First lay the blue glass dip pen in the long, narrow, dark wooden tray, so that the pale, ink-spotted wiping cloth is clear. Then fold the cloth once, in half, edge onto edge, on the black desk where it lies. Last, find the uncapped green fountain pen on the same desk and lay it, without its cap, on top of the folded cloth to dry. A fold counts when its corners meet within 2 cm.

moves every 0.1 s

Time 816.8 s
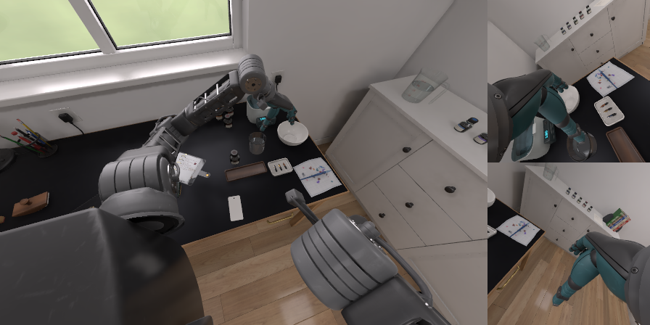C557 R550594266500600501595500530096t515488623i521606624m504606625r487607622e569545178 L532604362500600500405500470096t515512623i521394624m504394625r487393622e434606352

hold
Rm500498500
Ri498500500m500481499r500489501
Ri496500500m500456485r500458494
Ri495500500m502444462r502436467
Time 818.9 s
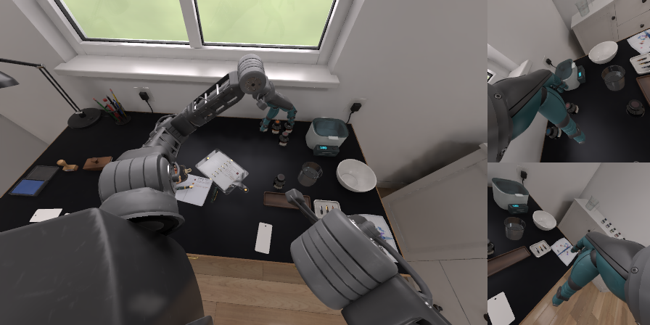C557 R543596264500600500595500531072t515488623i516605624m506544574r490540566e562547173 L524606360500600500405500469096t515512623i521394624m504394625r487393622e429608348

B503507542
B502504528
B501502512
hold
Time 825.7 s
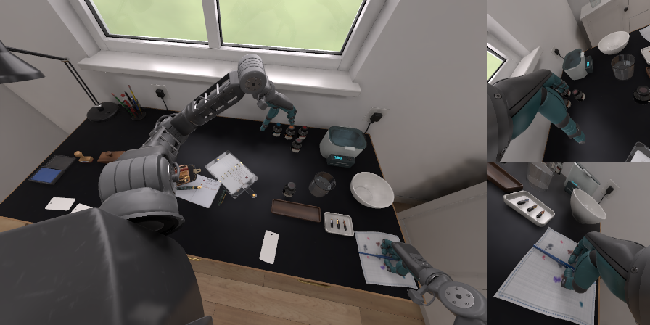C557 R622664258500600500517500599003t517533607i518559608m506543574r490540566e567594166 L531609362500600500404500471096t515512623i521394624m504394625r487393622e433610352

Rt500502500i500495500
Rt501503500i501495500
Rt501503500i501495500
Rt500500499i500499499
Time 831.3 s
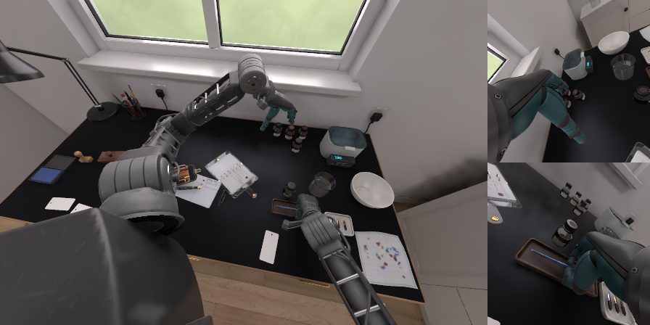C557 R553659298502600505529495596000t518535607i519554608m507545563r490543555e564593185 L531609361500600500404500471096t515512623i521394624m504394625r487393622e433610352

hold
Rt501502499i501497498 Lt500491501i500509501m500509500r500510500
Rt500501500i500499500 Lt500496501i500502501m500501500r500506500
Rt500498500i500502500 Lt500481504i500510503m500507501r500508500
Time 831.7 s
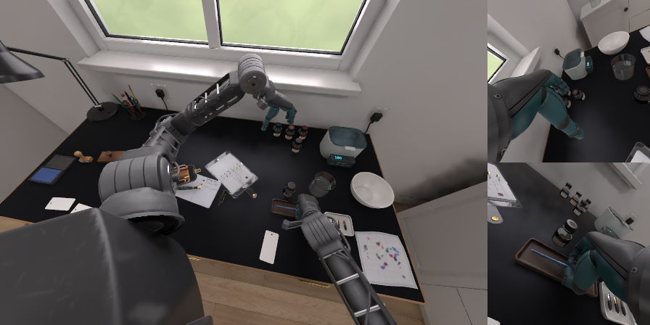C557 R553659298502600505529495596000t518535607i519554609m507545563r490543555e564593185 L531609362500600500404500471093t515506624i521398625m504398625r488400622e433610352

Rt500496500i499504500 L501500498t500495500i500505500m500505500r500505500
R500499500t500492499i499511499m500500502r500499502 L505501490500499499500t500497500i500503500m500504500
R500496500t500494501m500499506r500499505 L511502481500497498500t500504498i500499498m500503499
R500489500t500498500i499506499r500499506 L518504471499495497500t500502499i500501499m500503500
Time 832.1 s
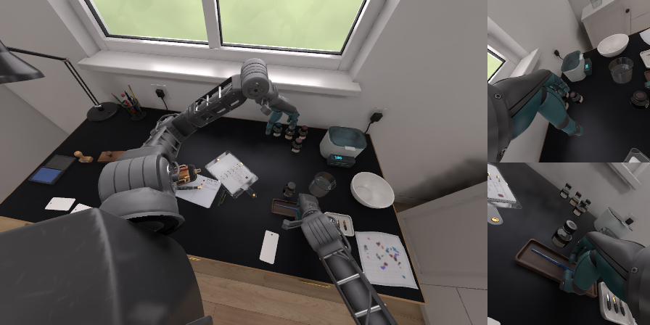C557 R553658298502600505529495596011t518528607i518564608m507544567r490542559e564593185 L534609356501600500405501468083t515501625i521403626m504403625r488405622e434610353

R501481500m500500506r500499505 L522505462499495497500t500488501i500507501m500504500
R503470499m500500506r500499505 L524506458499494497500t500499500i500501500m500501500
R506464496r500499504 L525506456499493496500i500499500m500501500
R518466487r500499503e508479484 L526506455498494495500i500498499
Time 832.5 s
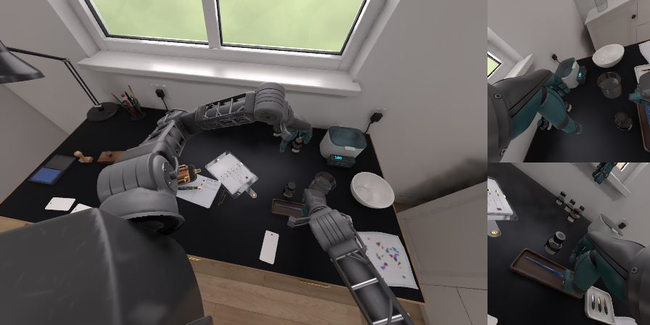C557 R555645297502600505529495596010t518529606i518565607m507544573r490540565e566587183 L544612338506600499409505459078t515499625i521406626m504406625r488405622e440605356

R531474478501500499500r500500502e509481472 L526506455498494496500
R540482472502500499500e508485464 L527507454498494496500
R543488470502500499500m500500501 L527507454499493496500
R543491471502500498500 L525507453499494496500
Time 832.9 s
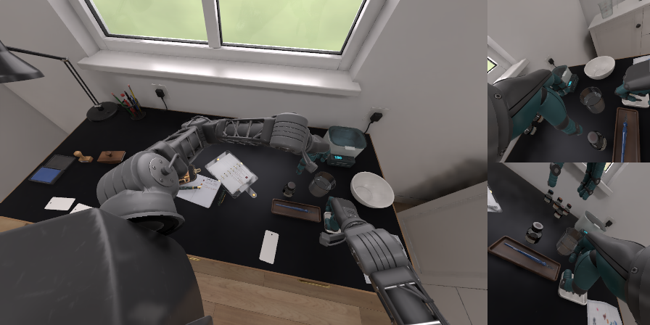C557 R572638285504600508529492595010t518529606i518565607m507544574r490540566e569580170 L556614318512599498414510451079t515500625i521406625m504406625r488405622e459611354

R543492471502500498500 L525506454499494496500
R543492471502500498500 L525506455499494497500
R544492470502500498500 L526507455499494497500
R544491470502500498500e498494474 L526507454499494496500
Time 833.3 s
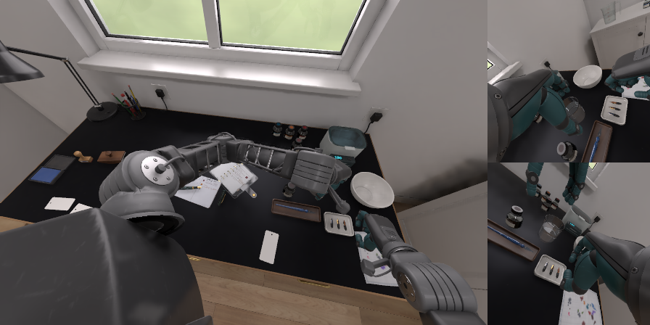C557 R590634272507599511528488595010t518529606i518565607m507544574r490540566e569579157 L566617299518598497419513443079t515500625i521406625m504406625r488405622e480619343

R544491470502500498500e497494475 L526507455499493496500
R543491471502499498500e497495479 L526506455499493496500
R543492471502500499500 L526506455499494496500
R543492470502500499500 L525506455499494496500
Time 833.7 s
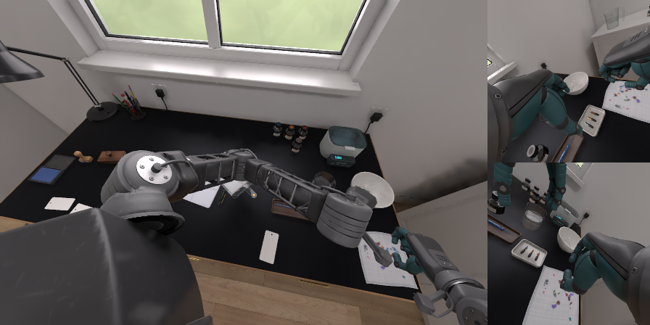C557 R609630260509599514527485595010t518529606i518565607m507544574r490540566e568577147 L578619279523597498426517435079t515500625i521406625m504406625r488405622e496623328

R543492470502500498500 L525506455499494496500
R543492470502500498500 L525507455499494496500e528498462
R543491471502500498500 L525506456499494496500e525495462
R540492474502500498500 L523506459499494496500e521495463
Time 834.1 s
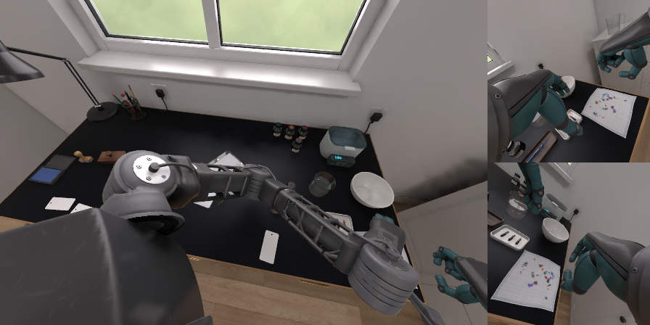C557 R627627247511598517526481595010t518529606i518565607m507544574r490540566e566579143 L588622260529596499434519428079t515500625i521406625m504406625r488405622e508622311

R535493476501500498500 L520505463499495496500e517496466
R529495480501500498500 L517505470499496497500e514496472
R523495484 L514503476499497498500
R517497489 L510502483499498498500
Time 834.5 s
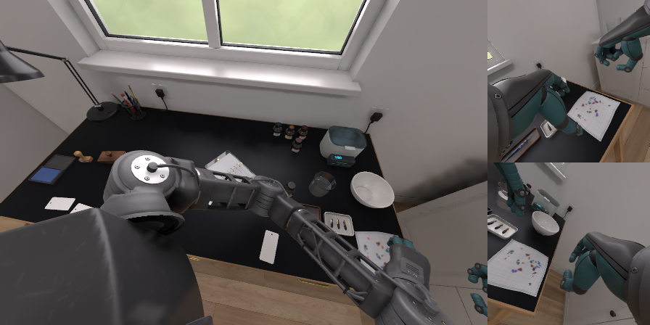C557 R639624239513597518526479594010t518529606i518565607m507544574r490540566e566580143 L595623248532595500439521424079t515500625i521406625m504406625r488405622e515620298

R512498492501500499500 L507501488
R506499496 L503501494500499499500
R502500499500500500500
hold
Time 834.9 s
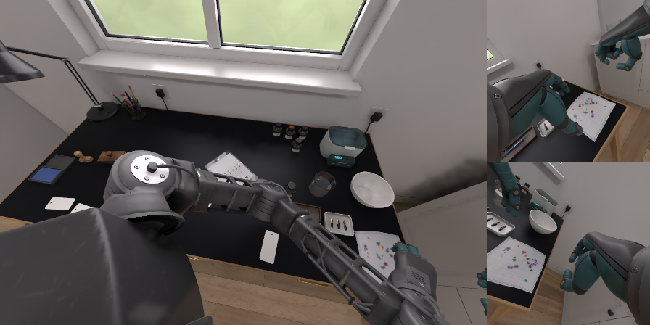C557 R641624237513597519526478594010t518529606i518565607m507544574r490540566e566581143 L597624246533594500440521423079t515500625i521406625m504406625r488405622e516620295

hold
L500500500
hold
R500502500 L500502500
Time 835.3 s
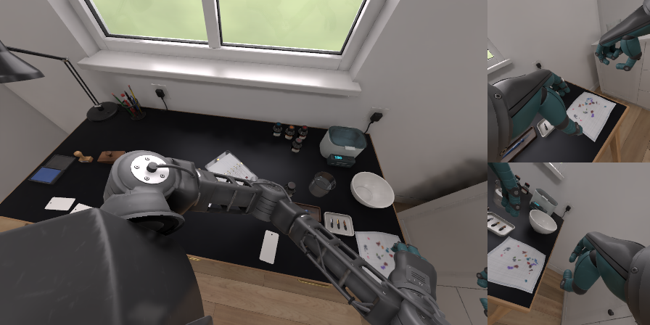C557 R641624237513597519526478594010t518529606i518565607m507544574r490540566e566581143 L597624246533594500440521423079t515500625i521406625m504406625r488405622e516620295

R500508500e500506500 L500508500e500508500
R500517500e500515500 L500517500e500516500
R499524499e500522500 L500525500e499522500
R499524500e500522500 L500525500e499522500
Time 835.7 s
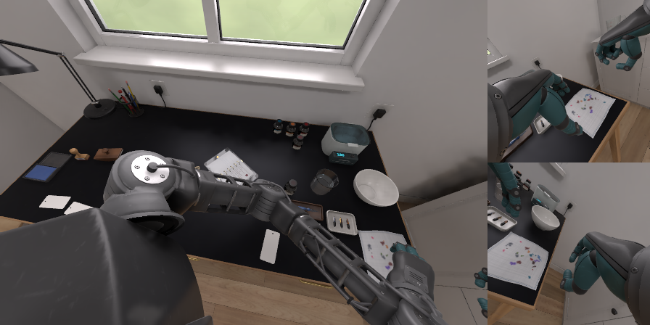C557 R645626239513597519525478595010t518529606i518565607m507544574r490540566e571581144 L600626247533594501441521422079t515500625i521406625m504406625r488405622e519619294

R500523500e500522500 L500523500e499522500
R501520500e500521500 L500520500e500521500
R500519500e500520500 L500518500e501520500
R500514500e500517500 L500514500e503517500
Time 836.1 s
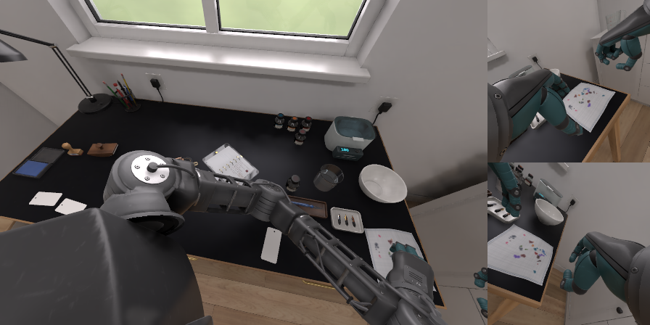C557 R643620238513597519525478594010t518529606i518565607m507544574r490540566e569575143 L599620246533594500440521423079t515500625i521406625m504406625r488405622e517614294

R500506500 Le502509500
hold
hold
hold
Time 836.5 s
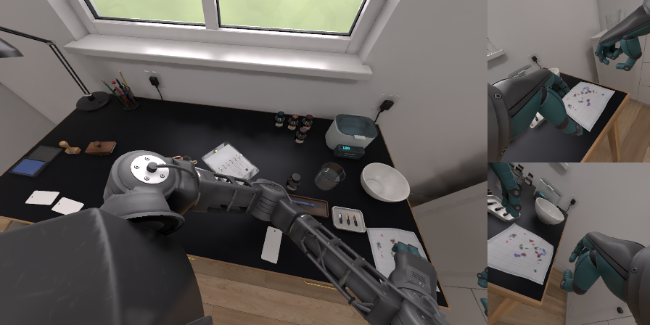C557 R643625240513597519525478594010t518529606i518565607m507544574r490540566e569581145 L599625248533594500440521423079t515500625i521406625m504406625r488405622e518621297

hold
Ri500500501
Rt500497505i499505508m499500505r500499501
Rt500485515i499517516m499504522r500498515
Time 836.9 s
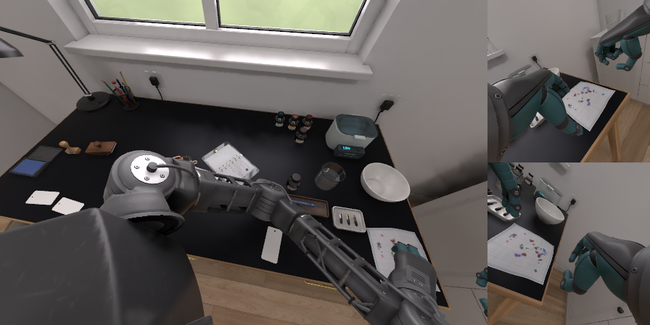C557 R643625240513597519525478594013t518528609i517568613m506543577r490540567e569582145 L599625248533594500440521423079t515500625i521406625m504406625r488405622e518621297

Rt500471518i500532516m498526544r498510540
Rt498466512i503531509m498549544r497550554
Rt498473503i505520502m497558528r496566539
Rt498486498i504510498m500534509r499555515
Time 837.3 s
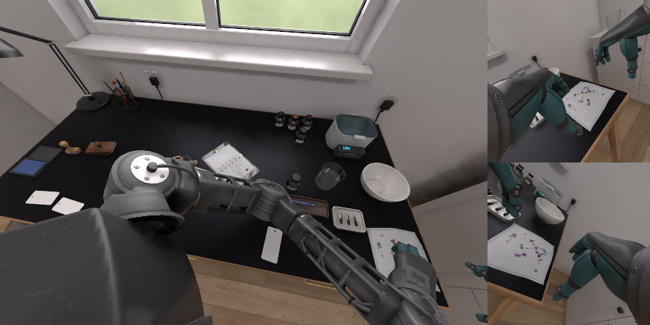C557 R643625240513597519525478594092t516492624i520602625m503595626r487591624e569582145 L599625248533594500440521423079t515500625i521406625m504406625r488405622e518621297

Rt499494498m500519500
Rm501507499r501509498
hold
hold
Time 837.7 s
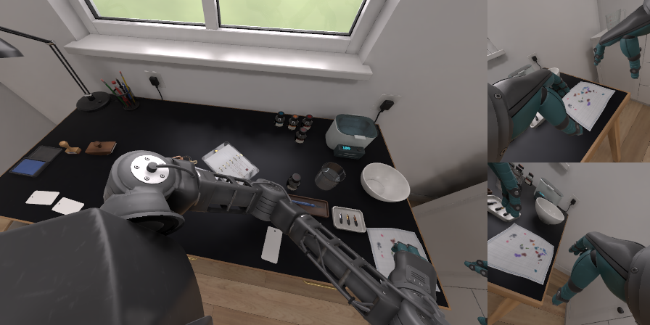C557 R643625240513597519525478594096t516488623i521603625m504606625r487607621e569582145 L599625248533594500440521423079t515500625i521406625m504406625r488405622e518621297

hold
hold
hold
hold
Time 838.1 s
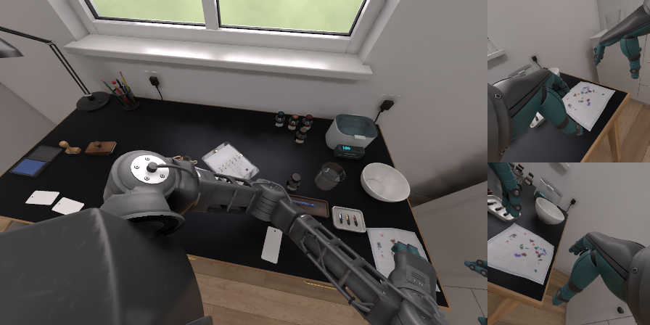C557 R643625240513597519525478594096t515488623i521603625m504606625r487607621e569582145 L599625248533594500440521423079t515500625i521406625m504406625r488405622e518621297

hold
hold
hold
hold
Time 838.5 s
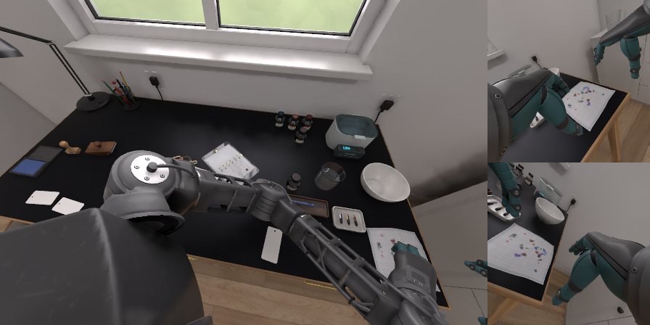C557 R643625240513597519525478594096t515488623i521604625m504606625r487607621e569582145 L599625248533594500440521423079t515500625i521406625m504406625r488405622e518621297

hold
hold
hold
hold
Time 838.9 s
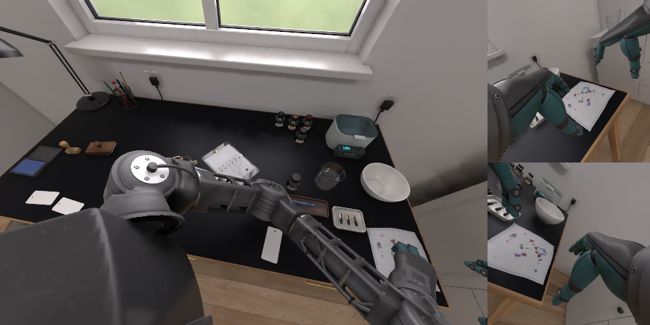C557 R643625240513597519525478594096t515488623i521604625m504606625r487607621e569582145 L599625248533594500440521423079t515500625i521406625m504406625r488405622e518621297

hold
hold
hold
hold
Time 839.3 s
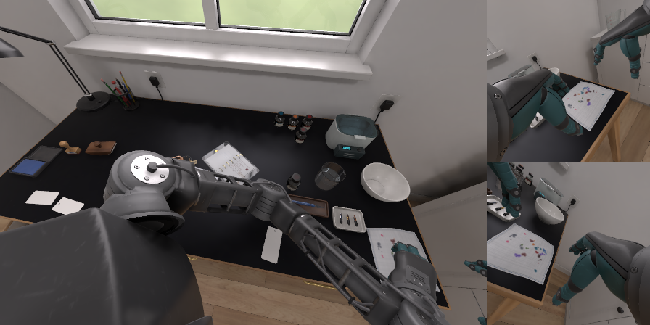C557 R643625240513597519525478594096t515488623i521604625m504606625r487607621e569582145 L599625248533594500440521423079t515500625i521406625m504406625r488405622e518621297

hold
hold
hold
hold
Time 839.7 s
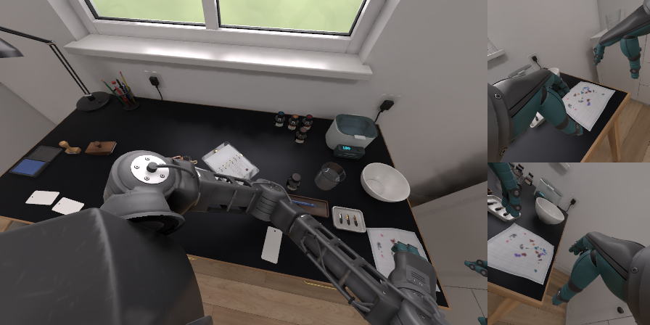C557 R643625240513597519525478594096t515488623i521604625m504606625r487607621e569582145 L599625248533594500440521423079t515500625i521406625m504406625r488405622e518621297

hold
hold
hold
hold
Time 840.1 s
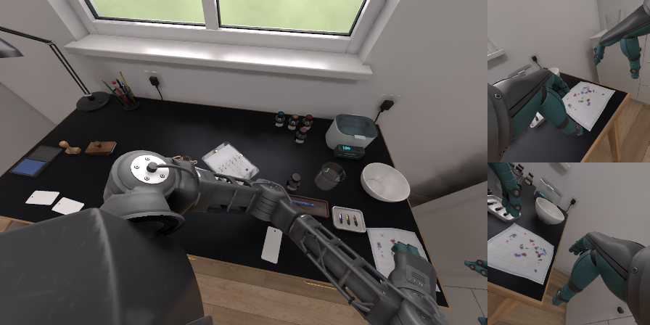C557 R643625240513597519525478594096t515488623i521604625m504606625r487607621e569582145 L599625248533594500440521423079t515500625i521406625m504406625r488405622e518621297

hold
hold
hold
hold
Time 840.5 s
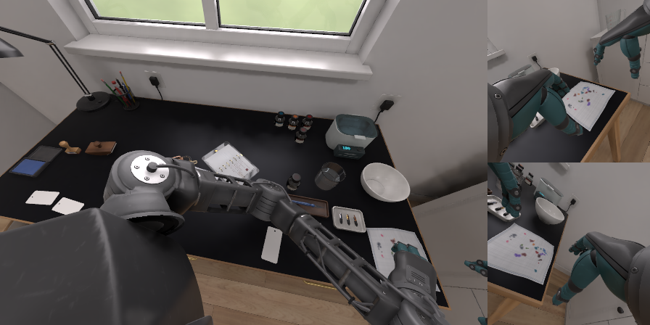C557 R643625240513597519525478594096t515488623i521604625m504606625r487607621e569582145 L599625248533594500440521423079t515500625i521406625m504406625r488405622e518621297

hold
hold
hold
hold
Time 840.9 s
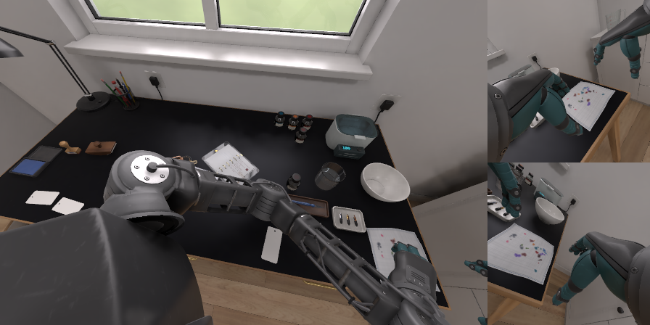C557 R643625240513597519525478594096t515488623i521604625m504606625r487607621e569582145 L599625248533594500440521423079t515500625i521406625m504406625r488405622e518621297

R495505498503500500500t500511502i500492501m500492500r500491500 L501505496504500500500i500501500r500503500
R489511495507500500500i500488501m500488500r500487500 L501509491508499500500t500491501i500506501m500503500e507492495
R484517491511499500500i500490500m500488500r500488500 L502514486511499501500t500497500i500503500r500503500e512485492
R482520490513499500500t500505500m500495500 L503517483514498501500t500489501i500507501m500504500e514482487
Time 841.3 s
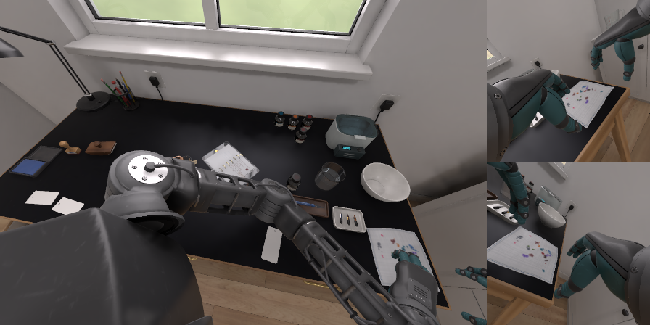C557 R638630238513594530524467591079t516499625i521592626m504594625r488594621e566586139 L600629244533594513441531426071t515495625i521410626m504409625r488408622e521617295

R482522491514499500500t500503500i500501499m500497500 L504519482516498500500t500502499i500499500m500501500e514482481
R482523492514500500500t500504500i500501500m500498500 L504520483517498500500t500492500i500505500m500504500e512482478
R485524494512500499500t500514501i500494501m500494500 L503522486515499499500t500505499i500497499m500499500e509486478
R489524496510500499500t500504500i500497500m500499500 L502524490513499498500e503494481
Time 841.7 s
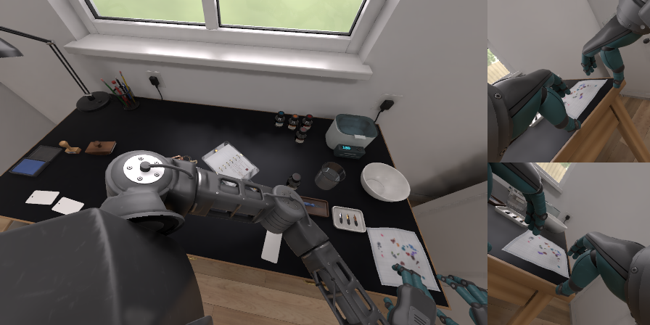C557 R632639235514587547524451584068t516507625i521590626m504590625r488593621e559598131 L601638238533588535443548433067t515493625i521412625m504410625r488408622e526610286

R494524499508500499500t500497500i500500499 L501525496509500498500
R497522501506500499500t500492499i500503499 L500524501505500497500
R499518503504500499500t500495499 L500520503503500497500
R500513502i500501500 L500514502502500498500
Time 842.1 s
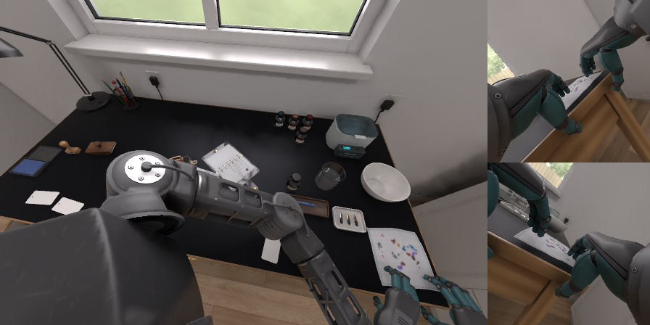C557 R631647236516583554523444580075t515501624i521592625m504592625r488593621e555607131 L601647239536583542446556437073t515497624i521409625m504409625r488408622e524612282

R500507501501500500500 L501508500
hold
hold
R500500500
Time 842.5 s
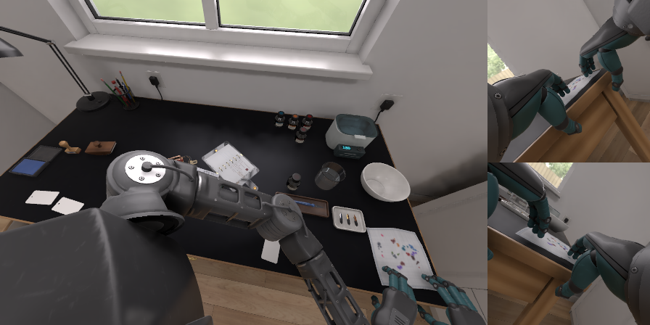C557 R631649236516583554523444579075t515501624i521592625m504592625r488593621e554609132 L602648239537583542446556437073t515497624i521409625m504409625r488408622e524613281

hold
hold
R500501500 L500501500
R500502500
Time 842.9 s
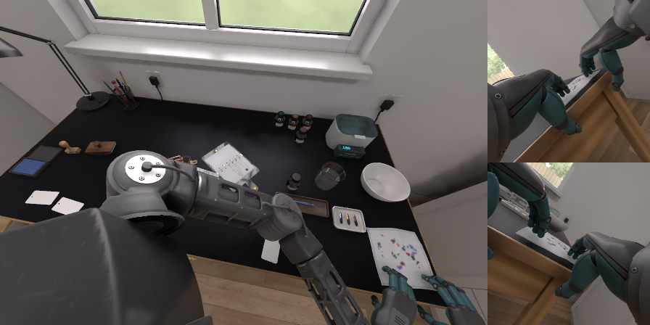C557 R631649236516583554523444579075t515501624i521592625m504592625r488593621e554609132 L602649239537583542446556437073t515497624i521409625m504409625r488408622e524613281

L500502500
R500501500 L500502500
R500501500
R500502500 L500501500
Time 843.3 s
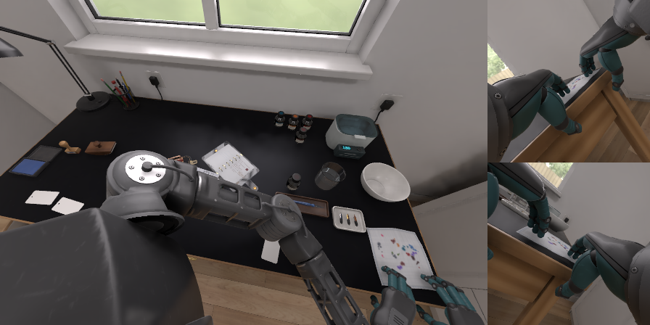C557 R631649236516583554523444579075t515501624i521592625m504592625r488593621e554609132 L602649239537583542446556437073t515497624i521409625m504409625r488408622e524613281

L500502500
R500502500
L500501500
hold
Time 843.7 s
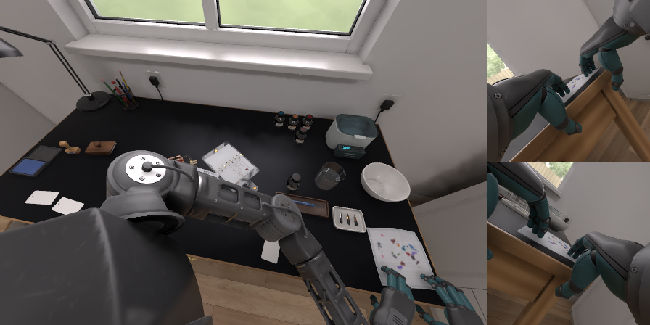C557 R631650236516583554523444579076t515501624i521592625m504593625r488593621e554610132 L602650239537583542446556437073t515497624i521409625m504409625r488408622e524614281

hold
hold
L499501500
hold
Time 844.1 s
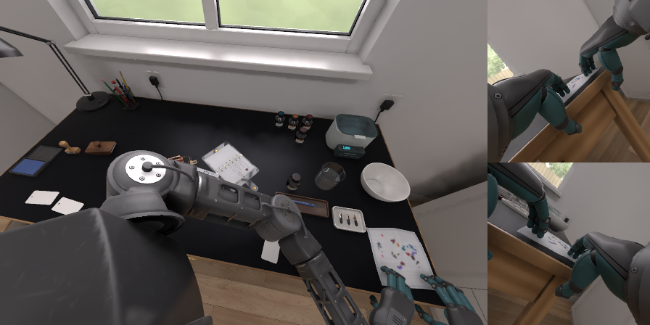C557 R631650236516582554523443579076t515501624i521592625m504593625r488593621e554610132 L602650239537583542446556437073t515497624i521409625m504409625r488408622e523614281

L500502500
R500502500i500499501
L500501500
hold
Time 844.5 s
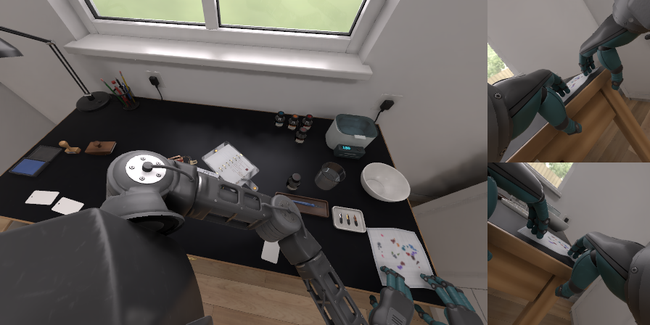C557 R631650236516582554523443579077t515501624i521594626m504593625r488593621e554610132 L602651239537583542446556437073t515497624i521409625m504409625r488408622e523614281

hold
hold
L500501500
Ri501497500m499498500
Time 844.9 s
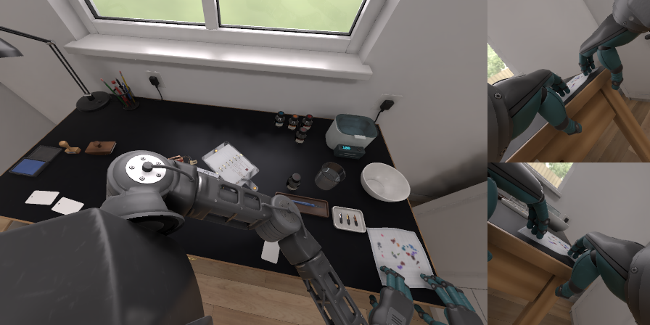C557 R631650236516582554523443579077t515501624i521594626m504593625r488593621e554610132 L602651239537583542446556437073t515497624i521409625m504408625r488408622e523614281

L499502500
R499501501
Ri500497500m500498500 Lm500501500
hold
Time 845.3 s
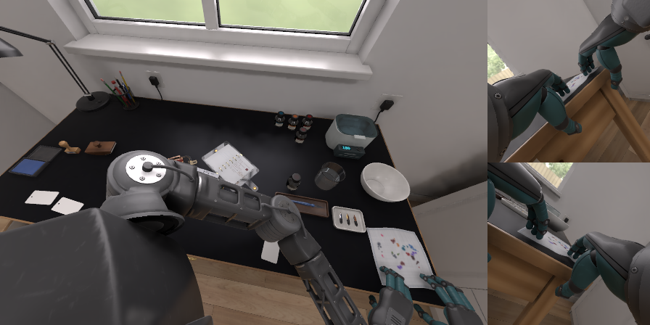C557 R631650236516582554523443579076t515501624i521592625m504592625r488593621e554610132 L602651239537583542446556438074t515497624i521409625m504408625r488408622e523614281

Lm500502500
Li500501501
R500501499t500508500i500492500m500493500r500493500 Lt500494500i500508501m500506500r500506500
R499500497t500514500i500487500m500488500r500487500 L500500498t500488500i500513500m500512500r500512500
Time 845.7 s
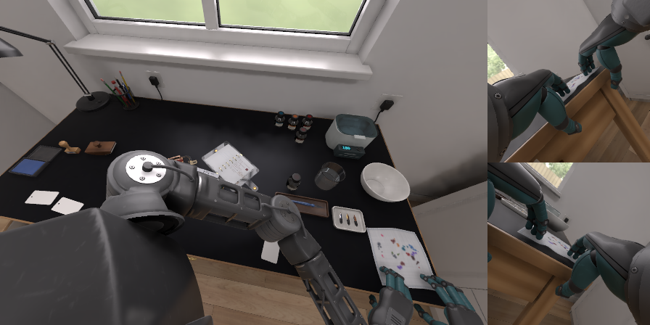C557 R631649236516582554523443579070t515505624i521590625m504590625r488590621e554610132 L602651239537583543446556438070t515495624i521410626m504409625r488411622e523614281

R499499495i500487500m500488500r500487500 L501499496t500488500i500511500m500512500r500512500
R499500495t500512500i500487500m500488500r500488500 L501499495t500489500i500511500m500512500r500512500
R498501495t500498500i500488500m500488500r500488500 L500501495t500490500i500512500m500512500r500512500
R498501496i500488500m501500500r500488500 L499501497t500503500i500512500m500499500r500511500
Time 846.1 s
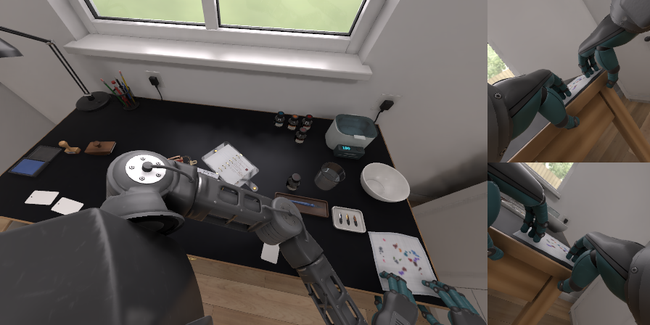C557 R631648235516582555523443579053t515512624i521579626m504580626r488574621e553609131 L602649237537582543446557438050t515484625i521420626m504419626r487425622e523613279

R499501496t500513498i500494499m500497499r500501500 L499501497i500512500m500498500r500506500
R498502496t501524496i499491498m500496498r500502500 L499502497t500493499i500504499m500503499r500501499
R498502495t501519498i499494499m500495499 L499502496t500489499i500503499
R499500497t501516498i500492499m500495500r500499500 L500501496t500491499
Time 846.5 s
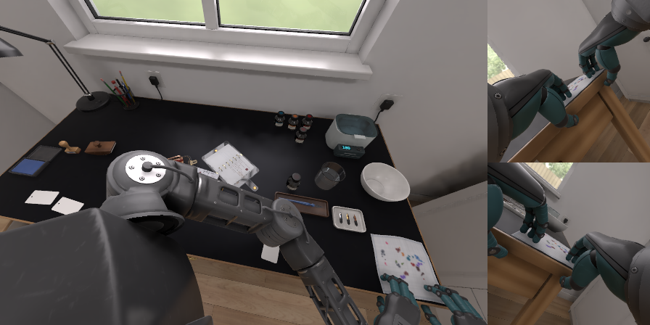C557 R631647232516582554523443579038t515523623i521575625m504577624r488575622e553609130 L603649236537583543446556438042t515479624i521422625m504421625r487426621e524613278

R499500499t501506500i500495500r500497500 L501500498t500495499i500505499m500503500r500501500
R499500500t500502500r500496500 L501499499t500496500i500506500m500504500
R499500500t500502500i500496500m500497500r500496500 L501499499t500495500i500507500m500504500
R499499498t500503500i500496500m500497500r500497500 L501499497t499499501i500504500m500509500r500505500
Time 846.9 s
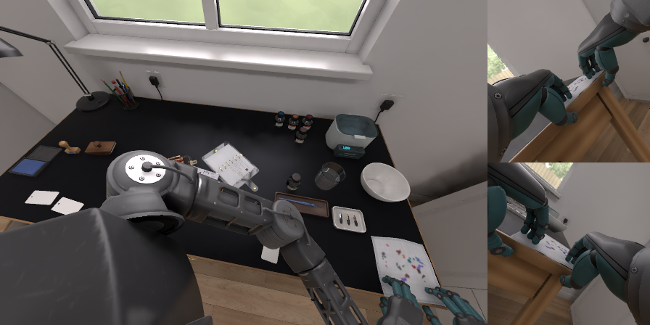C557 R630647232516583554523444579035t515524624i521573625m504575625r488570622e553608129 L603648235537583543446556437034t516475624i521426625m504425625r487427621e524612277

R499499498r500498500 L500499497t499504501i500505500m500504500
R500499497t500504500i500496500m500498500r500498500 L500499498i500505500m500505500
R500499497t500504499m500498500r500498500 L500500499i500505500m500505500r500502500
R500498497i500496499m500497500r500497500 L500500499m500505500
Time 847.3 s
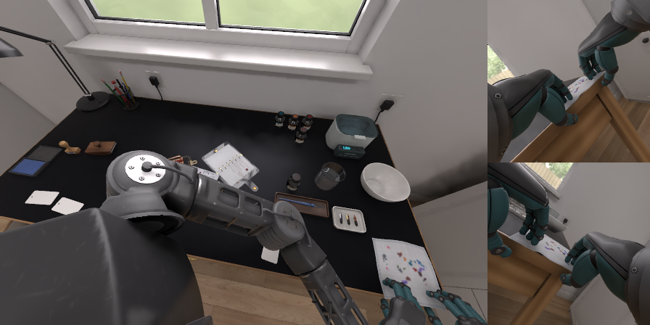C557 R630646231516583554523444579027t515528623i521569625m504572625r488568622e553608128 L603648234537583543446556437034t515479625i521431626m504429626r487432621e524612276

Rt500504499i500496499m500497500 Lt501487497i500507498m500503499r500503500
Rt500504499i500496499m500497499r500498500 Lt503472492i500514496m500507497r500503500
R499500499t500499502i500498501m500496501r500498500 Lt501495499i500503499m500503499r500504500
Rt500499502 Lt500497500i500505500m500503500r500503500
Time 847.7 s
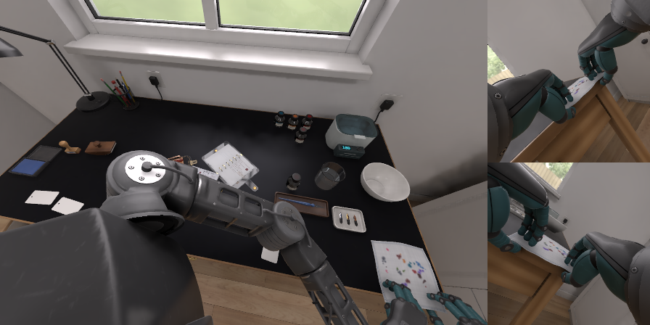C557 R630646230516583554523444579022t515530624i521566625m504568625r488565622e553608128 L603647234537583542446556437016t517465622i521435624m504434624r487436621e524612275

Ri500498501m500497501 Lt499504501i500502500r500503500
Rt500507498i500496499m500497499r500496500 Lt499500500i500503500
R499500500t502521493i500488496m500493497r500496500 L499500500500500500500i500503500m500502500r500503500
Rt503531486i499482493m500489496r500496500
